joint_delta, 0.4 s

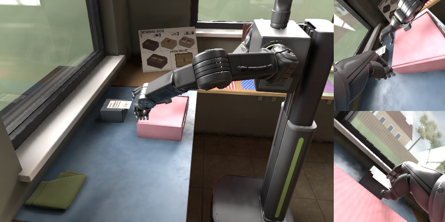R joints 29 9 -43 84 150 43 -122, 648 -25 101, 61 6 -79, 78 7 62, 34, tips 13 16 104, 18 63 105, 3 63 105, -11 63 102, -23 65 92. L joints 111 46 -140 94 -31 21 120, 549 192 147, 5 -7 -100, -50 86 -8, 0, tips 11 -56 95, 17 -34 102, 3 -39 102, -10 -42 102, -23 -44 91. Torso joints 728. Base. Camera 295 1093 753, 15 -84 -52, -98 -17 -1

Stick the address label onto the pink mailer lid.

R526474505397466436539500t500500500i500500500m500500500r500500500l500500500 Lt506486490i498512493m501503498r500500500l500500500 B500500500
